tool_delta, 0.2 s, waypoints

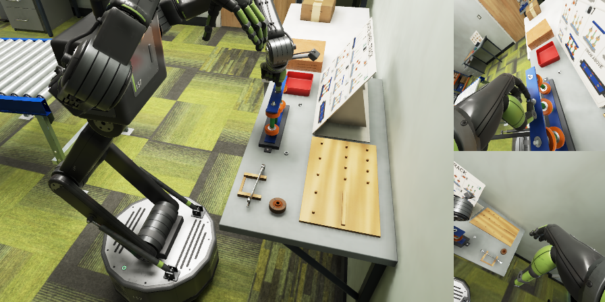R 4 318 707, 0 100 0, 96 0 -27, 96, tips 15 -12 123, 21 106 124, 4 106 125, -13 107 122, -28 104 102. L 146 643 1022, 0 100 2, -1 2 -100, 2, tips 18 -34 106, 18 -58 107, 7 -45 63, -10 -42 56, -22 -42 51. Base. Camera 1599, -2 67 75, 100 3 0

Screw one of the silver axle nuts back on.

R500500500 L499499503500500501498t501494498i501505497m500500500r500500500l501501500 B500500500
